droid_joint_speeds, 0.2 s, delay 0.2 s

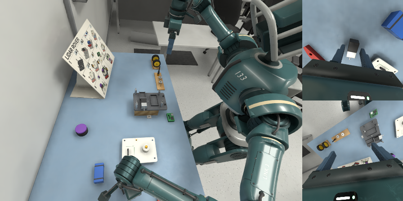R joints 122 31 -88 95 -60 105 -111, 402 -110 333, 0 0 -100, 0 100 0, 110. L joints 80 69 -89 88 87 -82 -125, 463 434 29, 0 0 -100, 59 -81 0, 46. Torso joints 380. Base. Camera 436 550 675, 0 -66 -75, -98 -14 12

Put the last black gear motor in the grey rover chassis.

[0.00, 0.00, 0.00, 0.00, 0.00, 0.00, 0.00, 0.00, 0.00, 0.00, 0.00, 0.00, 0.00, 0.00, 0.00, 0.94, 0.000, 0.000, 0.000, 0.00]
